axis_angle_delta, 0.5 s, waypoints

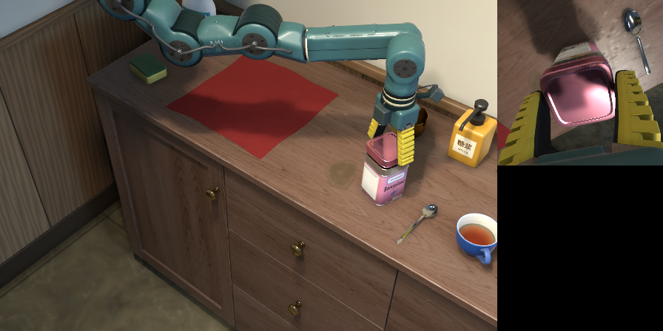R 219 -517 129, 0 0 -100, -34 -94 0, 76. Base. Camera -734 -974 1082, 53 48 -70, 65 -76 -2

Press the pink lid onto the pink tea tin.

position: 0.0 -0.1 -0.3; rotation: -0.55 -0.83 0.11 0.1; gripper: 6.6
base: 0.0 0.0 0.0
